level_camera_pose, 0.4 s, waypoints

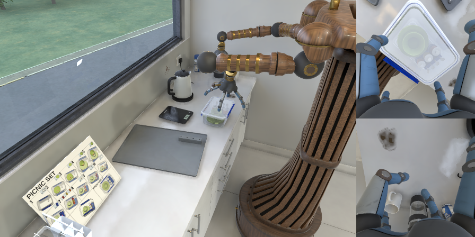R 334 933 2029, 0 100 -2, -55 2 84, 53, tips 0 -37 179, 146 0 158, 0 36 179, -146 0 157. L 302 949 1545, -11 99 5, -90 -12 43, 195, tips 0 139 161, 102 0 179, 0 -139 161, -102 0 179. Base. Camera 1102, -1 57 82, 100 2 0
R583733757500600498445502584053t500500500i500500500m500500500r500500500 L575737636489599505410488543195t500500500i500500500m500500500r500500500 B500500500

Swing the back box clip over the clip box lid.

Ri501500500 L541741653528595487414531541195t500499500m500499499r501500500
